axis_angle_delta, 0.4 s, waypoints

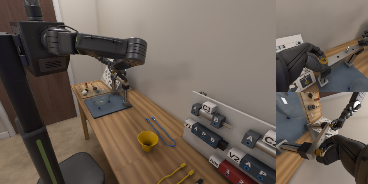R 489 -129 226, 62 -15 -77, 24 97 0, 20, tips 13 24 104, 20 58 105, 5 56 104, -9 34 55, -18 33 50. L 545 98 226, -26 -59 -76, -91 40 0, 21, tips 13 -23 105, 20 -56 105, 6 -57 105, -8 -34 55, -18 -33 50. Base. Camera -139 -853 590, 65 62 -44, 69 -72 2

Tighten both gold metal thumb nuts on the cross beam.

right rotation: 0.00 0.01 -1.00 12.7; gripper: 0.3; thumb: 0.4 3.4 -1.7; index: -0.3 -2.2 -0.8; middle: -0.1 -1.7 -0.7; ring: 0.0 0.0 -0.4; little: 0.1 0.0 -0.3
left rotation: 0.02 0.00 -1.00 12.7; gripper: 0.3; thumb: 0.4 -3.6 -2.0; index: -0.3 1.9 -0.7; middle: -0.1 1.8 -0.9; ring: 0.0 0.0 -0.3; little: 0.1 -0.1 -0.3
base: 0.0 0.0 0.0
